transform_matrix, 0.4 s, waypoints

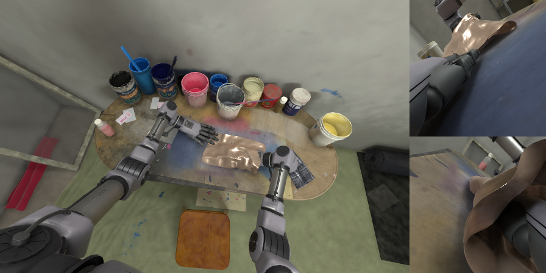R 491 -28 466, -4 36 -93, -11 93 36, 30, tips 55 104 74, 30 143 97, 5 153 102, -20 145 98, -44 122 86. L 520 197 456, 4 -40 -92, -7 91 -40, 29, tips 56 -104 74, 30 -143 97, 5 -153 102, -20 -144 97, -44 -122 86. Base. Camera 216 26 1248, 39 18 -91, 42 -91 0
right matrix: -0.993 -0.107 -0.039 0.491 -0.114 0.927 0.357 -0.028 -0.002 0.359 -0.933 0.466; gripper: 0.030; thumb: 0.055 0.104 0.074; index: 0.030 0.143 0.097; middle: 0.005 0.153 0.102; ring: -0.020 0.145 0.098; little: -0.044 0.122 0.086
left matrix: -0.997 -0.073 0.036 0.520 -0.081 0.914 -0.398 0.197 -0.004 -0.400 -0.916 0.456; gripper: 0.029; thumb: 0.056 -0.104 0.074; index: 0.030 -0.143 0.097; middle: 0.005 -0.153 0.102; ring: -0.020 -0.144 0.097; little: -0.044 -0.122 0.086
base: 0.000 0.000 0.000

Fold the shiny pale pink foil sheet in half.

right matrix: -0.994 -0.107 -0.039 0.488 -0.114 0.927 0.356 -0.029 -0.002 0.358 -0.934 0.454; gripper: 0.029
left matrix: -0.996 -0.078 0.031 0.516 -0.084 0.925 -0.371 0.212 0.000 -0.372 -0.928 0.480; gripper: 0.024; index: 0.030 -0.142 0.100; middle: 0.005 -0.146 0.110; ring: -0.020 -0.145 0.098; little: -0.045 -0.121 0.086
